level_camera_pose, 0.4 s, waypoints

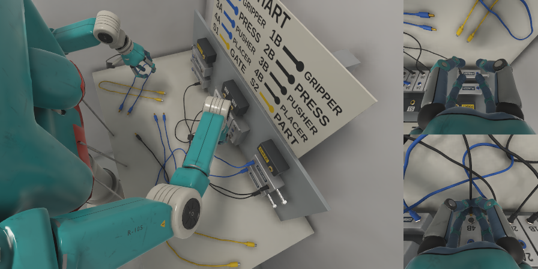R 111 682 339, 13 99 4, 36 -9 93, 7, tips 0 -7 121, 8 0 122, 0 13 124, -13 0 124. L -159 603 597, 40 90 17, -87 31 39, 31, tips 0 22 123, 22 0 123, 0 -22 123, -22 0 123. Base. Camera 764, 8 88 47, 100 -9 0
R528670335513599504536491593007t500500500i500500500m500500500r500500500 L460651399540590517413531539031t500500500i500500500m500500500r500500500 B500500500

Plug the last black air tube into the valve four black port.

R533671337512599505537491593000t500508495i485500491m500480488r521500488 Lt500501500
